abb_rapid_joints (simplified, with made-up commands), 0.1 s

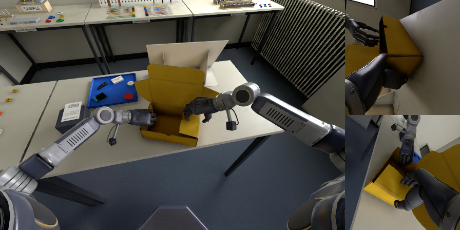R joints 53 72 -91 97 92 -52 -45, 488 -104 953, 19 6 -98, 19 98 10, 55, tips 15 11 125, 21 80 125, 4 83 125, -12 84 122, -27 85 109. L joints 59 53 -94 87 90 -41 -100, 539 122 875, 63 -13 -76, 16 99 -3, 5, tips 17 -38 124, 20 -58 124, 4 -59 124, -13 -59 122, -27 -60 109. Torso joints 608. Base. Head 0 52. Camera 108 -1 1463, 62 0 -79, 0 -100 0
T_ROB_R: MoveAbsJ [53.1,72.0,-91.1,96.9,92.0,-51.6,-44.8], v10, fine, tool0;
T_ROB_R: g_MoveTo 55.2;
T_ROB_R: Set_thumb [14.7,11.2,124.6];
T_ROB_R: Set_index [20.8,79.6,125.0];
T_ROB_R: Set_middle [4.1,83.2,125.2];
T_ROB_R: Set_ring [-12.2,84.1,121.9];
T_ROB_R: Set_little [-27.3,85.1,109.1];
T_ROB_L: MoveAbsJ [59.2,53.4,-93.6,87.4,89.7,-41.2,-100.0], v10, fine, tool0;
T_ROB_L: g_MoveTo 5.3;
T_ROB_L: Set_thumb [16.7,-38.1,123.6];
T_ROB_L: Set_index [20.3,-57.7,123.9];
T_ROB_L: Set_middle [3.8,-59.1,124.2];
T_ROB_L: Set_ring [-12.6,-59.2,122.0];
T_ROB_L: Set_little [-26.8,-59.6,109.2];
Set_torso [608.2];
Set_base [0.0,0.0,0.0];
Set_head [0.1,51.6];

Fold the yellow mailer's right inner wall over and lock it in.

T_ROB_R: MoveAbsJ [49.0,71.7,-93.8,94.5,87.8,-51.4,-42.6], v200, fine, tool0;
T_ROB_R: g_MoveTo 58.5;
T_ROB_R: Set_thumb [14.8,11.0,124.6];
T_ROB_R: Set_index [21.3,86.1,125.5];
T_ROB_R: Set_middle [4.2,83.7,124.9];
T_ROB_R: Set_ring [-12.2,83.9,121.9];
T_ROB_R: Set_little [-27.1,85.0,109.0];
T_ROB_L: MoveAbsJ [59.6,52.6,-93.6,87.2,90.3,-40.8,-101.9], v40, fine, tool0;
T_ROB_L: g_MoveTo 0.0;
T_ROB_L: Set_thumb [16.6,-52.9,118.1];
T_ROB_L: Set_index [20.6,-51.7,122.6];
T_ROB_L: Set_middle [4.0,-56.4,123.8];
T_ROB_L: Set_ring [-12.1,-56.1,120.8];
T_ROB_L: Set_little [-26.6,-58.1,108.8];
Set_base [0.1,0.1,0.0];
Set_head [0.2,51.5];
